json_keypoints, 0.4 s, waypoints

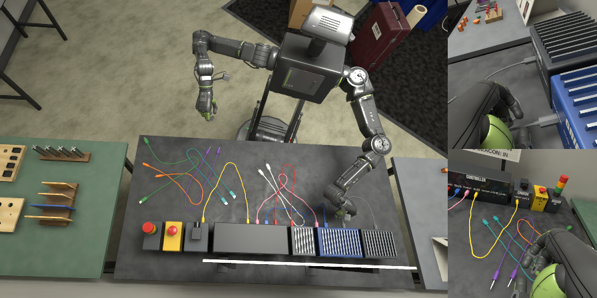R 361 -348 230, 4 38 -92, 100 -7 1, 4, tips 17 33 106, 18 61 108, 6 44 74, -10 40 66, -21 39 59. L 599 368 60, 35 15 -92, 42 -91 1, 5, tips 17 -33 106, 18 -62 108, 6 -44 73, -10 -41 65, -21 -39 59. Base. Camera 949 -183 1258, -40 -7 -92, -29 96 6
{"right": {"points": [356.6, -393.6, 341.2, 348.9, -347.3, 230.0, 372.7, -348.9, 230.3], "thumb": [17.2, 33.3, 106.4], "index": [18.1, 60.9, 107.9], "middle": [6.3, 43.6, 74.1], "ring": [-9.8, 40.1, 66.0], "little": [-21.5, 39.2, 59.4]}, "left": {"points": [556.1, 350.0, 170.6, 603.7, 356.5, 59.9, 593.4, 378.8, 59.6], "thumb": [17.2, -32.9, 106.5], "index": [17.9, -61.5, 107.9], "middle": [6.0, -43.6, 72.8], "ring": [-9.9, -40.5, 64.9], "little": [-21.1, -39.1, 58.9]}, "base": [0.0, 0.0, 0.000]}

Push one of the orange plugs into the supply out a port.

{"right": {"points": [356.5, -392.9, 341.4, 348.9, -346.8, 230.3, 372.8, -348.4, 230.6], "thumb": [17.2, 33.2, 106.4], "index": [18.0, 61.0, 108.0], "middle": [6.2, 43.6, 74.0], "ring": [-9.9, 40.3, 65.5], "little": [-21.3, 39.2, 59.5]}, "left": {"points": [508.4, 281.7, 204.4, 555.5, 276.4, 93.5, 551.1, 301.2, 93.3], "thumb": [17.0, -32.9, 106.5], "index": [17.8, -60.8, 107.9], "middle": [6.1, -43.5, 74.1], "ring": [-9.9, -40.5, 65.8], "little": [-20.8, -39.3, 59.3]}, "base": [-0.1, 0.0, 0.000]}
